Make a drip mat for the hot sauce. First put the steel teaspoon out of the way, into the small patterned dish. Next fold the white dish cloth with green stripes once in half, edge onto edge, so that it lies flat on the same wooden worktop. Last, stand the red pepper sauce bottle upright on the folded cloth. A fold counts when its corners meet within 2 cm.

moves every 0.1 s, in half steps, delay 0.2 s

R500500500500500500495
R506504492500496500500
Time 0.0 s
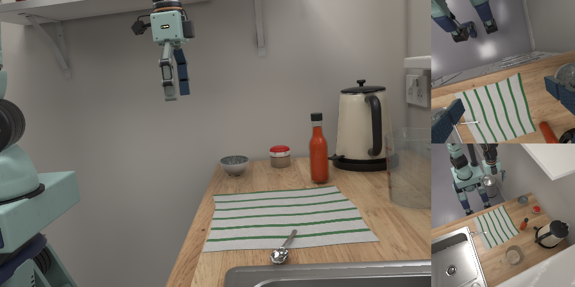C512 R472517461500600499510501599138e390429434

R514512482499490502486
R525524467497482505500
R536534453496472507483
R542540443496468507500
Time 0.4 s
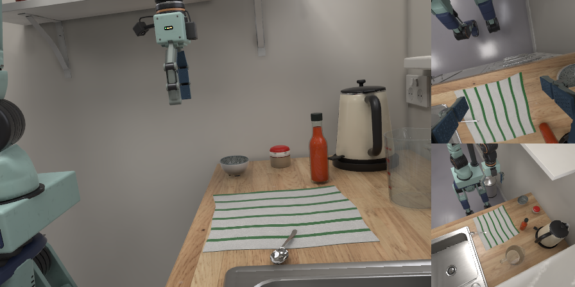C512 R476520456498600498500502600120e394430434

R544542441496466507483
R546542440494466508500
R546542442494466508483
R546542440494466508500
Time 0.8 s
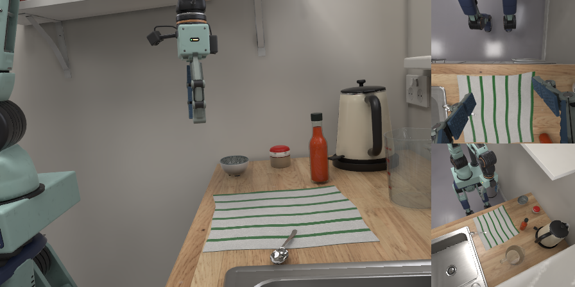C512 R484528444493600494477505597100e407433434

R543542439494466508483
R544542441494466508500
R546544440496466507483
R546544440496466507500
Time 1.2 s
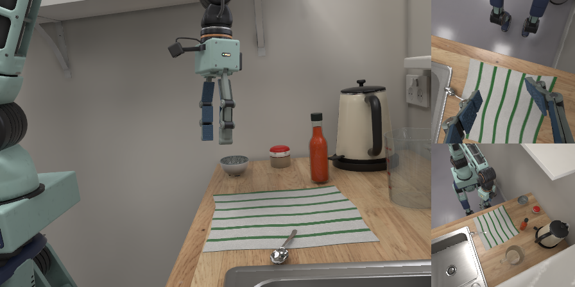C512 R494537431488598487453506588077e420438433

R546542440494466508483
R546542440494464508500
R546542440493464506484
R546542440493466506500
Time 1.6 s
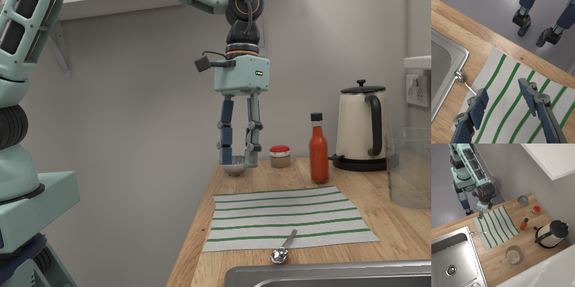C512 R505548416485597479428504570053e433446429

R546542442496466507485
R545542444496466507500
R541538447495470505492
R533530457495474503500
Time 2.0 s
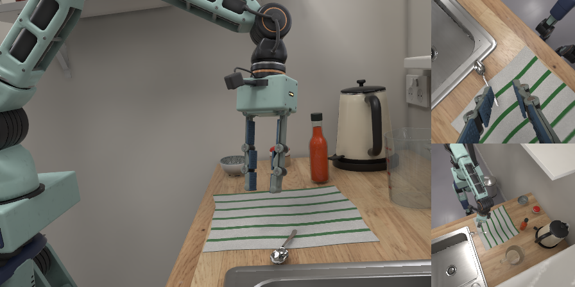C512 R513556405485595473415501552034e443455425

R524520470497482503500
R513510485498490500500
R505504495
hold
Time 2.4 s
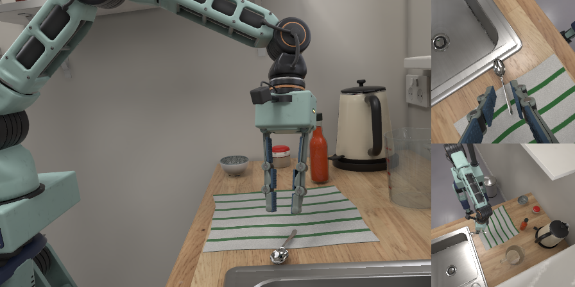C512 R519561398486594469408499540030e448460423

hold
R500502500
R500516500
R500534500500498500500
R498546500
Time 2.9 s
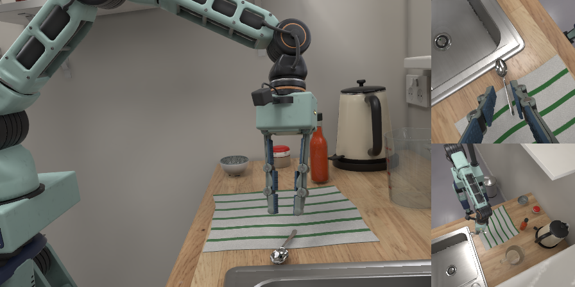C512 R519561398487594469408500539030e448460423

R499546502
R499538502
R500530500
R500524500
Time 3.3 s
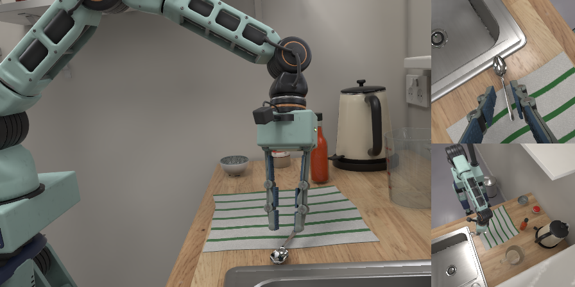C512 R518571398487594469408500538030e451464423

R500522500
R500514500
hold
hold
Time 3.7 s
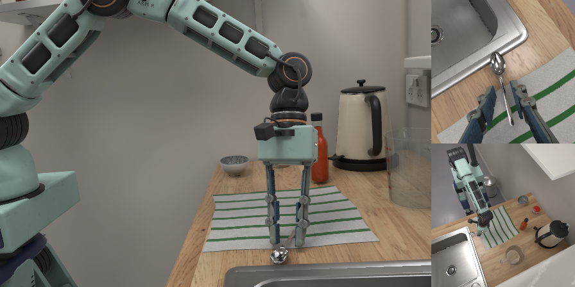C512 R518575398487594469408500538030e452465423

R500500500
R500496500500500500490
R500496500500500500490
R500496500500500500470
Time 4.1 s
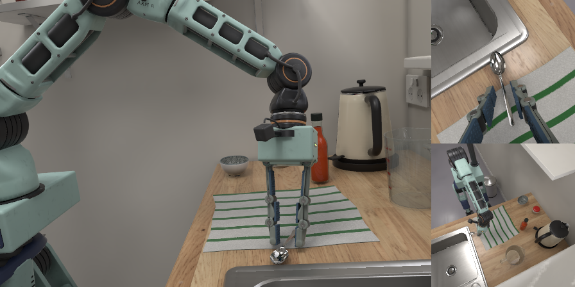C512 R518575398487594469408500538030e452465423

hold
R500500500
hold
hold
